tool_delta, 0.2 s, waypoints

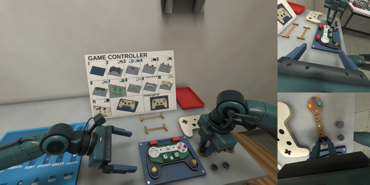R 241 422 246, 0 100 0, 17 0 -99, 24. L -29 386 220, 85 50 14, 16 0 -99, 110. Base. Head 0 36. Camera 449, 0 58 81, 100 0 0

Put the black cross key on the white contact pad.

R500500491500500500497 L500500500 B500500500
